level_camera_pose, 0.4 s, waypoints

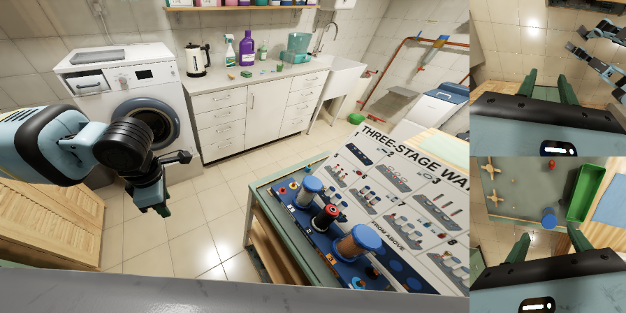R 639 279 -149, 0 100 0, 65 0 76, 73. L -183 380 203, 0 100 0, 32 0 -95, 42. Base. Head 3 45. Camera 1395, 0 71 71, 100 0 0
R660570213500600500565500576073 L454595301500600500532500405042 B500500500 E500500

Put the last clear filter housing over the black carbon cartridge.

R666591207500600500547499588073
